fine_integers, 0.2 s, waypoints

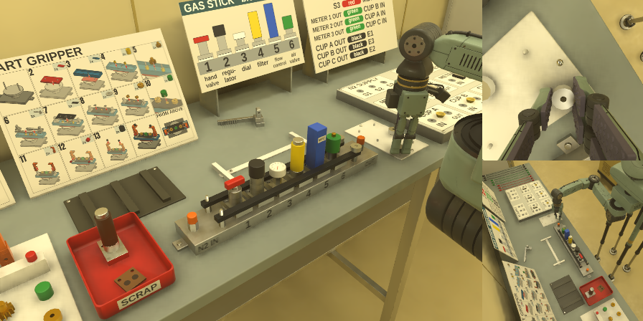R 548 -310 27, 0 0 -100, -78 63 0, 22. Base. Camera 96 460 526, 69 -47 -55, -58 -81 -4
54829,-31043,2657,13508,-28349,-53,2203,0,0,0

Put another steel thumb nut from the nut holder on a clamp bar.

54855,-30945,3108,13569,-28320,-56,1256,-10,-8,0
